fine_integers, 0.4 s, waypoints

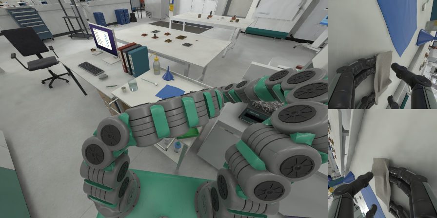R 728 -224 30, 65 27 -71, -66 -26 -71, 34, tips 0 -29 146, 12 22 146, -12 23 146. L 689 -127 30, 65 26 -71, 66 26 70, 35, tips 0 28 145, 12 -23 146, -12 -23 146. Camera 28 9 639, 66 8 -75, 12 -99 0
72759,-22449,2950,-20142,13624,-5544,3431,0,-2889,14575,1152,2242,14615,-1152,2263,14615,68895,-12684,2982,14392,21292,8765,3458,0,2840,14531,1151,-2331,14575,-1151,-2324,14564

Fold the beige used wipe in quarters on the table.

72703,-22436,2710,-20134,13609,-5531,4493,0,-2858,14496,1151,3373,14727,-1152,3329,14721,68798,-12709,2823,14379,21289,8785,4496,0,2859,14520,1152,-3331,14684,-1152,-3269,14667
